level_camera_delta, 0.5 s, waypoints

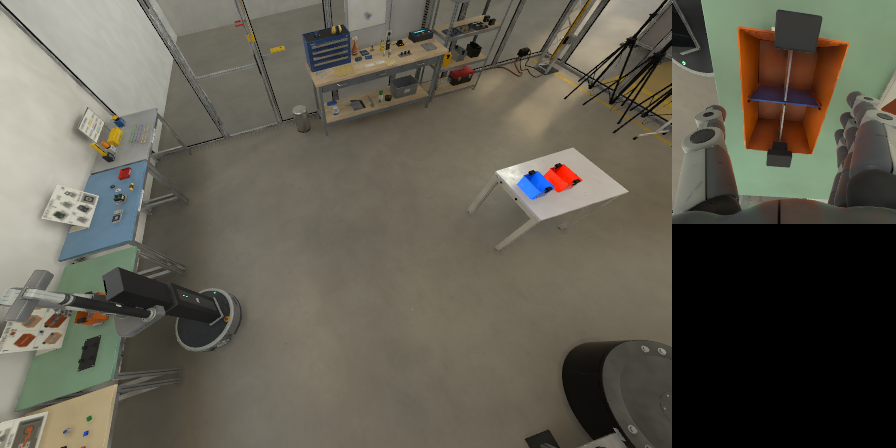R -2129 1635 312, 0 100 -1, -94 0 -35, 152, tips 0 -93 176, 30 91 178, 0 91 178, -30 91 178. Base. Camera 2584, -8 86 50, 100 9 0

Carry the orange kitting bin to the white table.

R500519504500506500500t500499499i500500500m500499500r500500500
